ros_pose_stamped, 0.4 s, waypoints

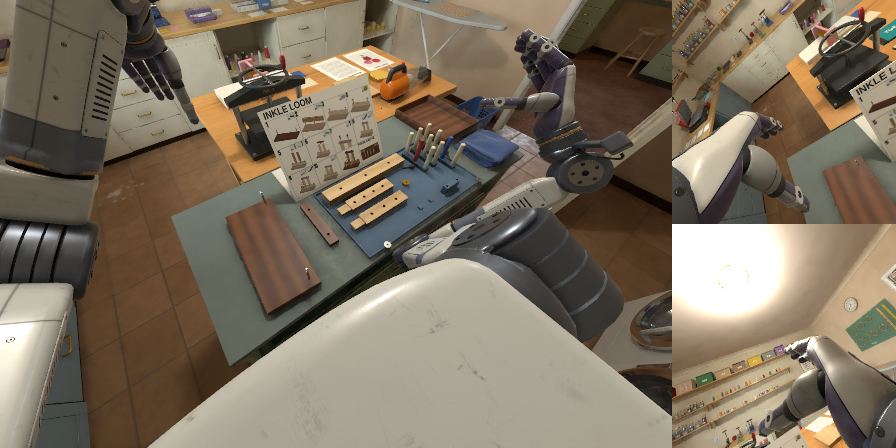R 284 -569 1305, 93 35 10, 19 -72 67, 96, tips 15 -12 123, 21 106 124, 4 106 125, -13 107 122, -28 104 102. L 631 -76 1261, 0 0 -100, -100 0 0, 96, tips 15 12 123, 21 -106 124, 4 -106 125, -13 -107 122, -28 -104 102. Base. Camera 106 -44 1490, 45 -34 -83, -61 -79 0
right_pose: {position: {x: 0.2844, y: -0.5692, z: 1.3053}, orientation: {x: 0.573, y: 0.347, z: 0.729, w: 0.141}}
right_gripper: {position: 0.0960}
right_thumb: {thumb_x: 0.0150, thumb_y: -0.0120, thumb_z: 0.1231}
right_index: {index_x: 0.0211, index_y: 0.1057, index_z: 0.1242}
right_middle: {middle_x: 0.0040, middle_y: 0.1063, middle_z: 0.1253}
right_ring: {ring_x: -0.0125, ring_y: 0.1068, ring_z: 0.1216}
right_little: {little_x: -0.0281, little_y: 0.1044, little_z: 0.1022}
left_pose: {position: {x: 0.6313, y: -0.0764, z: 1.2608}, orientation: {x: -0.707, y: 0.707, z: 0.000, w: 0.000}}
left_gripper: {position: 0.0960}
left_thumb: {thumb_x: 0.0150, thumb_y: 0.0120, thumb_z: 0.1231}
left_index: {index_x: 0.0211, index_y: -0.1056, index_z: 0.1242}
left_middle: {middle_x: 0.0040, middle_y: -0.1062, middle_z: 0.1253}
left_ring: {ring_x: -0.0126, ring_y: -0.1069, ring_z: 0.1215}
left_little: {little_x: -0.0281, little_y: -0.1044, little_z: 0.1022}
base: {forward: 0.0000, left: 0.0000, turn_left: 0.000}

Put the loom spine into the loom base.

right_pose: {position: {x: 0.3086, y: -0.5347, z: 1.2567}, orientation: {x: 0.672, y: 0.556, z: 0.469, w: 0.138}}
right_thumb: {thumb_x: 0.0149, thumb_y: -0.0119, thumb_z: 0.1231}
right_index: {index_x: 0.0211, index_y: 0.1056, index_z: 0.1243}
right_middle: {middle_x: 0.0039, middle_y: 0.1062, middle_z: 0.1253}
right_ring: {ring_x: -0.0126, ring_y: 0.1067, ring_z: 0.1216}
right_little: {little_x: -0.0281, little_y: 0.1043, little_z: 0.1022}
left_pose: {position: {x: 0.6320, y: -0.0754, z: 1.2603}, orientation: {x: -0.707, y: 0.707, z: 0.000, w: 0.000}}
